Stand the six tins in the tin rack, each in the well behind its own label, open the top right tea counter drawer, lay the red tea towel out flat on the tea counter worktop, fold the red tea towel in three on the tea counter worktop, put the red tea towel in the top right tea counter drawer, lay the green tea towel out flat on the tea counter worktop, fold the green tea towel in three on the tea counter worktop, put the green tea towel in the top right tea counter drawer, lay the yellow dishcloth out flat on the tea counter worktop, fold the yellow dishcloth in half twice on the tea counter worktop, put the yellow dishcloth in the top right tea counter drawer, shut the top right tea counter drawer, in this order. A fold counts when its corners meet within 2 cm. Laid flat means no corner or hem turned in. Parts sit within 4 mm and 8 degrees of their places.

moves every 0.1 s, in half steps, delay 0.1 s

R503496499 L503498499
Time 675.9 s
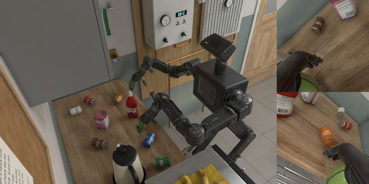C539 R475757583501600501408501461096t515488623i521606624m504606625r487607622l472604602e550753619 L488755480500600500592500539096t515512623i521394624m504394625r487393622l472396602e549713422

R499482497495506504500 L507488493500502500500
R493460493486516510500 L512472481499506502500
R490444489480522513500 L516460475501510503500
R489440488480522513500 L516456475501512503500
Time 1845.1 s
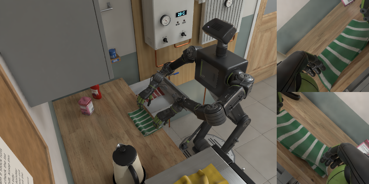C539 R486769539480596483426474438050t514515624i521579625m504579625r487580622l473582610e539751630 L510768493474597494594526523049t515485624i521421625m504421625r488420622l472418610e574697438

R503524499 L503524499499500502500
R503514499499500502500 L503514499
R504504500
R505500503499500502500 L507502500501500503500
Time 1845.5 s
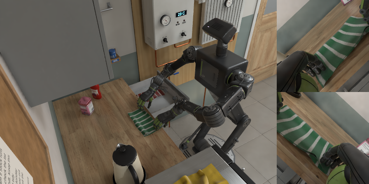C539 R486773539479596483426472439050t514515624i521579625m504580625r487580622l473582610e541752631 L510771493473596493593528522049t515485624i521421625m504421625r488420622l472418610e574699438

R507502504498500503500 L511502502500500504500
R510502504497500505500 L511502505500500504500m500500501
R511500505495500504500 L511502505500500504500
R513500506496500502500 L513502506499500506500
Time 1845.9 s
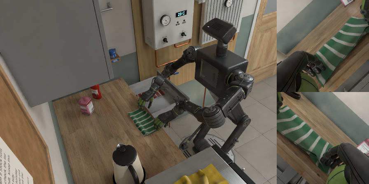C539 R488773539476595481427469439050t514515624i521579625m504580625r487580622l473582610e544753633 L511772494470595493592531522050t515485624i521421625m504419626r488420622l472418610e574701438

R511502505498500503500 L513502506
R511502505497500505500 L512502503500500504500m501503499
R511502505497500505500i501500500m500498500 L512504503500500504500
R511502505498500503500 L512504503500500504500
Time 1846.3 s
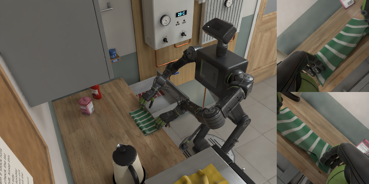C539 R489774540473594478428465440050t514515624i521579625m504580625r487580622l473582610e547753635 L513772495466594492591535522051t515486624i521421625m504419625r488420622l472418610e575704438

R510500504498500503500 L511502505498500503500m500503500
hold
R504500500 L506500501500500500500
Ri499499501 Lm500503500
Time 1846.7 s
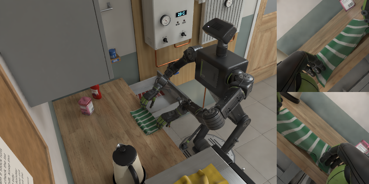C539 R491774541471593477429463441051t514514624i522580625m504580625r487580622l473582610e549754636 L514772495463593491590538522050t515486624i521421625m504420625r488420622l472418610e574705438

Ri499499500m500498500
Le495492504
L503502499500500500500e485476512
Lm499503500e477462521
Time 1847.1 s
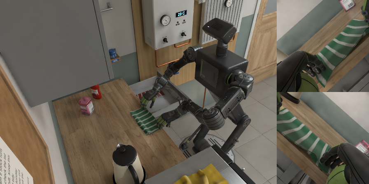C539 R491774541471593477429463441050t514514624i521579625m504580625r487580622l473582610e549754636 L514772495463593491590538522050t515486624i521421625m504420625r488420622l472418610e573702439

Rm500498500e496496502 Le475452525
L501500498e481464519
Le491480511
hold
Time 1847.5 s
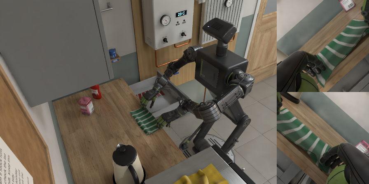C539 R491774541471593477429463440050t514514624i521579625m504580625r487580622l473582610e549753637 L514772496463592491590538522050t515486624i521421625m504421625r488420622l472418610e569695443

Lm500503499
hold
Ri501500500
hold
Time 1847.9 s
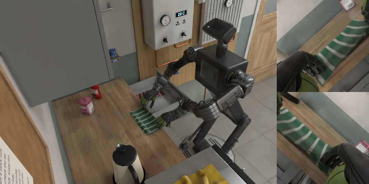C539 R491774541471593477429463440050t514514624i521579625m504579625r487580622l473582610e549753637 L514772495463592491590538522049t515486624i521421625m504422625r488420622l472418610e569695443

R503494499m500498500 L504500498499500502500i500501500m501502500r500501500
R503478499 L506500499497500508500e503518495
R500466500498500499500i499500500m500497500l500499500 L507500500498502515500t500499500l500501500e508532491
R501464498496496500500m500500499 L507498500497502517500e509538494
R499468497496492500500t501501500i500499500m500501500r500499500l500499500 L507496500496502518500t500498500i500501500m500500501r500506500l500506500
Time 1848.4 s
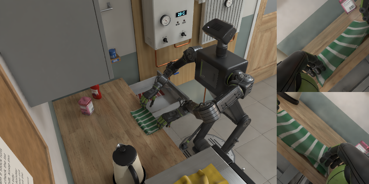C539 R491769541472593476429463441049t514514624i521579625m504577625r487580622l473581610e546751637 L514773495456589490587545520048t515485624i521421625m505423625r488421622l472419610e570700442

R496476495497490498500m500501500 L506496501496502518500t500499500r500501500l500501500e509534494
R493478493497488498500t500503500i500499500r500498500l500498500 L504498500497502517500t500498500i500501500m499500500r500505500l500505500
R489478491495488497500t500509499i500496500m500497500 L501498498498500515500t500492499i500504499m500503499r500504500e509532496
R486478489494488499500t500503500i500498500m500499500r500498500 L498500496498500515500t500498500i500501500m500501500r500500499l501500500e512536496
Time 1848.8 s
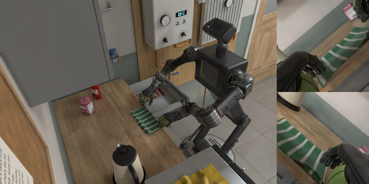C539 R489765540475592471433462436047t515516624i521578625m504578625r487578622l473580610e542747639 L514772495445583488581556518046t515483624i521423625m504423625r488425622l472424610e572707441

R483480485494488499500t501510498i500494499m500497499 L497502493497500512500t501490499i500506500m500504500
R482480484494486499500t500498500i500499500m500499500r500498500l500498500 L497502493497500512500t500500501i500500501m499500500r500499500l500499500e510524495
R482482484494486499500 L498500496497500512500t500492499i500504500m500503500e512528496
R481484481494488499500m500499501r500498500 L498500496498500511500t499503500i500501500m500501500r500502500l500501499
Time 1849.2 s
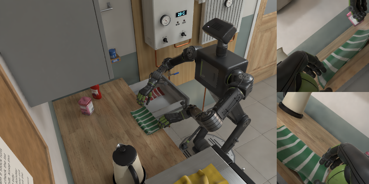C539 R485761536480591465439460432038t515522624i521574625m504575625r488576622l473578610e537742639 L513772494438577486575564517036t515477624i521426626m504425625r488425622l472423610e574713440

R482486479495488497500r500499500 L498496496i500501500e513520494
R482486479493488496500t500501500i500499500m501500500r500498500l500498500 L499494497t500504501m500501500r500502500l500502500e513512491
R485490479495488497500t501508499i500496499m500499499r500499500 L502494497l500501500
R487492480494488499500t500501500i500499500m500499500r500498500 L499492497t500499500i500502500r500502500l500502500
